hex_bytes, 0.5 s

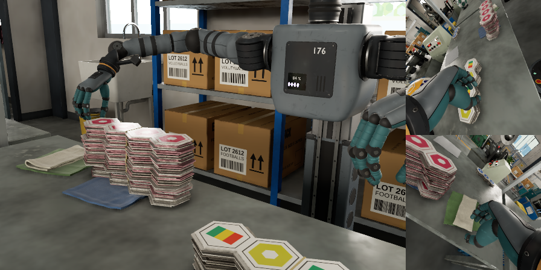R -328 250 1132, -5 100 -6, -59 -7 -81, 41, tips 15 19 124, 21 75 125, 4 75 125, -12 75 121, -28 77 109. L 250 185 483, -1 100 0, 97 1 -26, 23, tips 15 -28 124, 21 -66 125, 4 -66 125, -13 -66 122, -28 -68 110. Camera 369, 0 27 96, 100 0 0

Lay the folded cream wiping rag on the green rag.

8577076D280C7FA861946800800800800800800800800800800800800800800800800800800800800800C1C800800800800800800800800800800800800800800800
